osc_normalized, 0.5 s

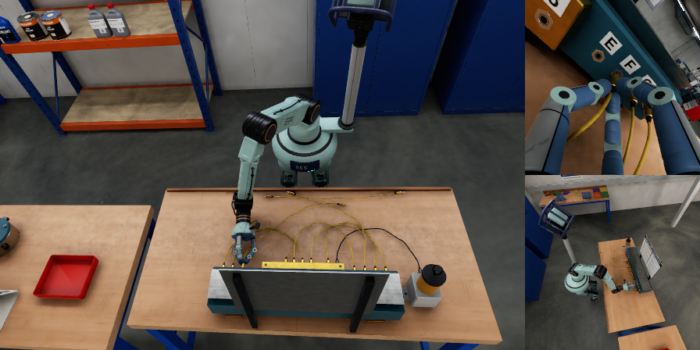R 626 -245 60, 99 7 -15, 11 -96 26, 7, tips 0 -10 147, 11 6 148, -9 6 147. Base. Camera 1204 -18 1310, -62 -11 -78, -6 99 -10

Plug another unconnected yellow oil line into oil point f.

[-0.012, -0.006, -0.012, 0.004, -0.064, -0.027, 1.00, 0.000, 0.040, 0.002, -0.022, -0.017, 0.000, 0.048, -0.023, -0.002, 0.000, 0.000, 0.000]
